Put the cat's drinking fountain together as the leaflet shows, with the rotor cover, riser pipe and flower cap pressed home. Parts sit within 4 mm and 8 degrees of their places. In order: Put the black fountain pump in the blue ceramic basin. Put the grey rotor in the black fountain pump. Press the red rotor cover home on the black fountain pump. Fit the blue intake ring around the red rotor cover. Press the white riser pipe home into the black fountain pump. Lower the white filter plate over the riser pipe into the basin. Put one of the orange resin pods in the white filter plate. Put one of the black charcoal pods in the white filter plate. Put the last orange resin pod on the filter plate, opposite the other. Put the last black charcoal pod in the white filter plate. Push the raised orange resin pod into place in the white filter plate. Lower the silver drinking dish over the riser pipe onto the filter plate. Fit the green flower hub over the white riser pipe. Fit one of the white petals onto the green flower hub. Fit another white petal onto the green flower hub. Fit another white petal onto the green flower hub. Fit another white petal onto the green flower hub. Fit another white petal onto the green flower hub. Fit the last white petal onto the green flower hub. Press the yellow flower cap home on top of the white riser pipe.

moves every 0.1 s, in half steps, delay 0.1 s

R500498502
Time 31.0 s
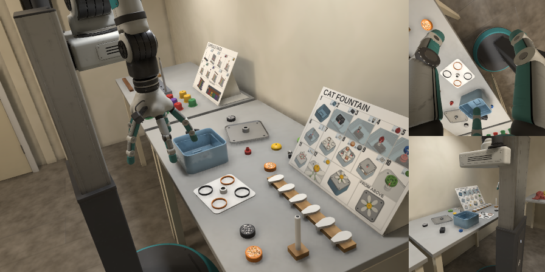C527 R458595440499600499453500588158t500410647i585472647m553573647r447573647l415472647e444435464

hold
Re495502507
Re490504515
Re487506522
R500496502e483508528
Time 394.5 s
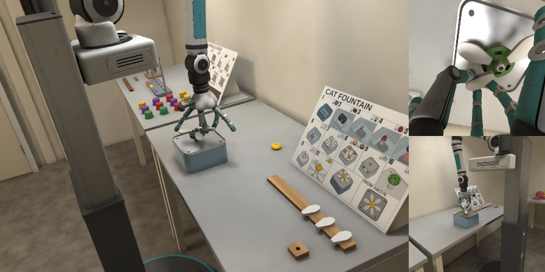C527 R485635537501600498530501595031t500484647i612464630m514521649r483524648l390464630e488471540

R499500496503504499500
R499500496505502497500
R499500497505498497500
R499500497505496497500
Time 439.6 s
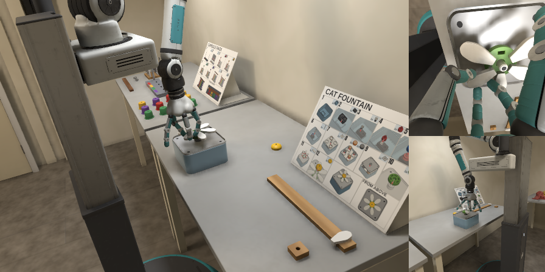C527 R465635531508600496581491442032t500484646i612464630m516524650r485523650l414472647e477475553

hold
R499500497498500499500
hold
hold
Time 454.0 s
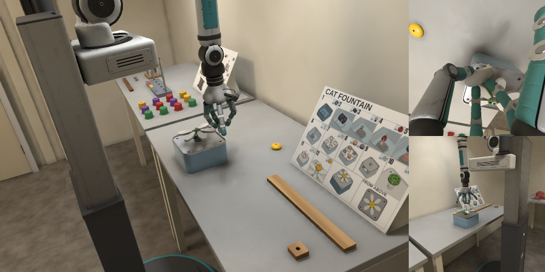C527 R496626533503600500402503521030t500478649i612464630m514519649r485517648l414472647e487462532

R449494559504464493500
R449496547504464493500
R450500538504464493500
R449502534506464494500
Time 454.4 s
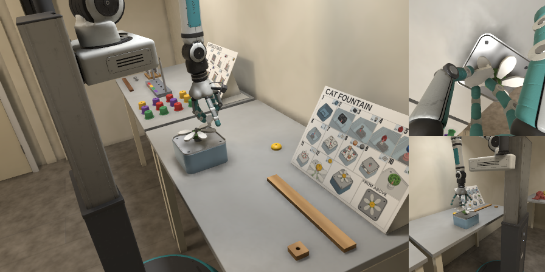C527 R486626545507600502400508498030t500478649i612464630m514519649r485517648l414472647e479461541

R450502532506464494500
R453502523504466493500
R458504512504470493500
R466508500504474495500
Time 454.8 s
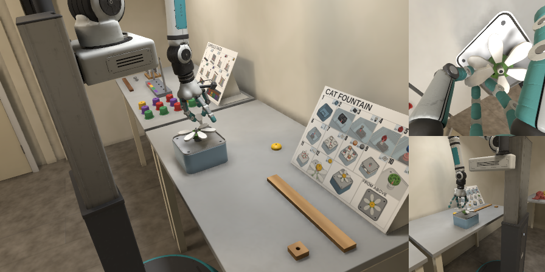C527 R475626552512599508405513472030t500478649i612464630m514519649r485517648l414472647e471463550

R476508490504480495500
R483508488503484497500
R484506491503488499500
R488504492501492498500
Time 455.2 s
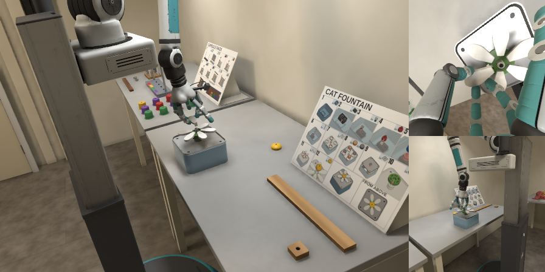C527 R469629551514598512412518456030t500478649i612464630m514519649r485517648l414472647e468466555

R492504493501494498500
R493506496
R497506497500498500500
R499504497
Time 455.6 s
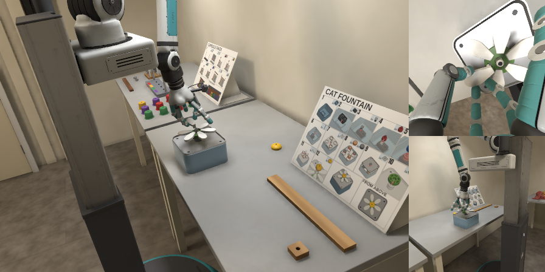C527 R467630551514598513414519453030t500478649i612464630m514519649r485517648l414472647e468468556

hold
hold
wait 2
R501498496
R502498494
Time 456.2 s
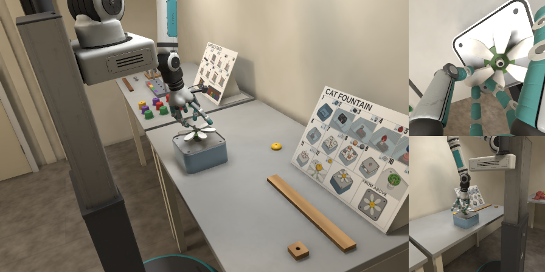C527 R467630551514598513414519452030t500478649i612464630m514519649r485517648l414472647e468469557

hold
hold
hold
R501502498501504498500
R501504498501508498500
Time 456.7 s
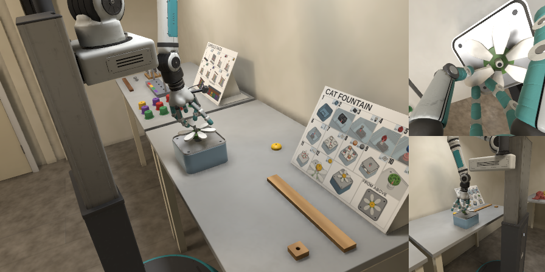C527 R468630550514598513414519453030t500478649i612464630m514519649r485517648l414472647e468469557

R499504497
R499504497
hold
R499502496
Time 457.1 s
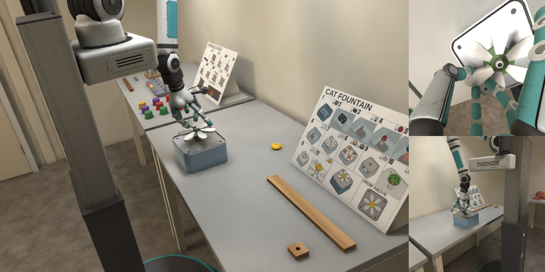C527 R468632551515598513413519455030t500478649i612464630m514519649r485517648l414472647e468470557

hold
hold
R499500497
hold
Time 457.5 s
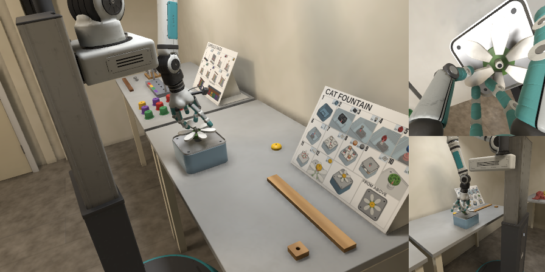C527 R468632550515598513413519455030t500478649i612464630m514519649r485517648l414472647e468470558

R497500495
hold
hold
R499500497
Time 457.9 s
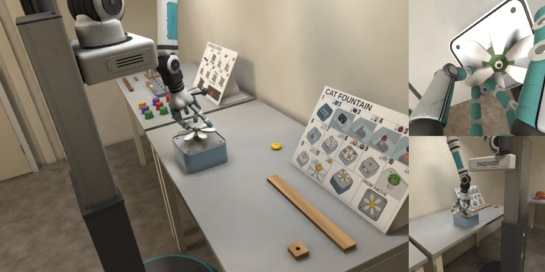C527 R467632550515598513413519455030t500478649i612464630m514519649r485517648l414472647e468471558

hold
R499498497
hold
hold
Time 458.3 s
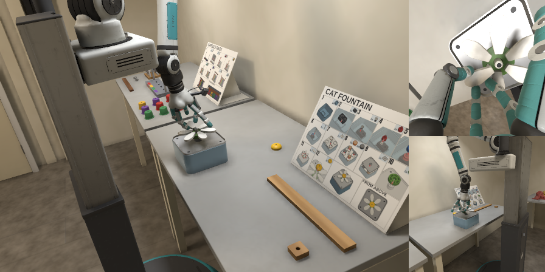C527 R467632550515598513413519455030t500478649i612464630m514519649r485517648l414472647e468471558

hold
R501500498
R501500498499502502500
R500500500499502504500
R500500500496500505500
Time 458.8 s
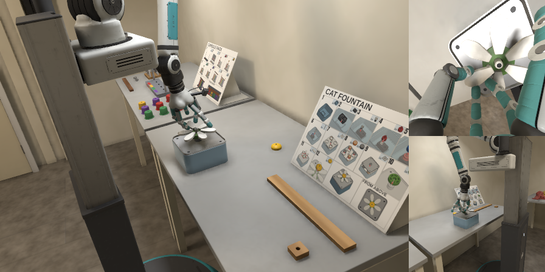C527 R467633550514598512412518456030t500478649i612464630m514519649r485517648l414472647e468471558

R503500499496500507500
R503500499496500507500
R503500499496500505500
R501500498497500503500
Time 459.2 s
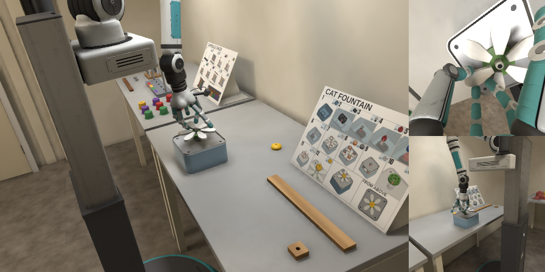C527 R468633551510599509411513455030t500478649i612464630m514519649r485517648l414472647e470470556

hold
hold
R499500497499500502500
R500500500497500503500
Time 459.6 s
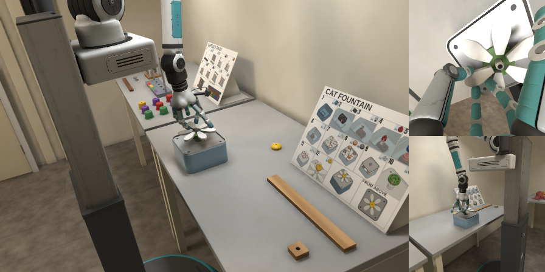C527 R468633551509599508411511455030t500478649i612464630m514519649r485517648l414472647e470470556

R500500500496500505500
R500502500496500505500
R501502498496500505500
R501502498496500505500
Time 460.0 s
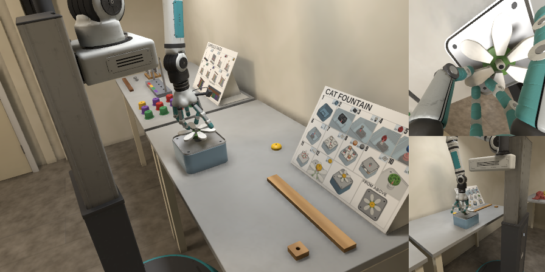C527 R468634551505600504411506455030t500478649i612464630m514519649r485517648l414472647e471470556

R501500498497500503500
R501500498497500503500
R501500498497500503500
R501502498
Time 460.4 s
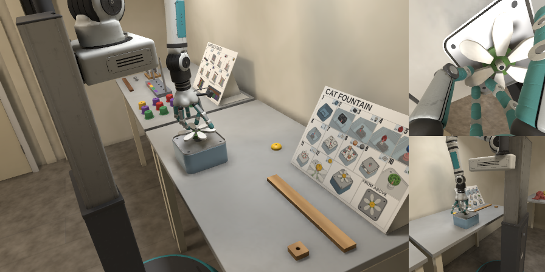C527 R468634551502600502411503455030t500478649i612464630m514519649r485517648l414472647e471470555

R501500498499500502500
hold
R499498497
hold
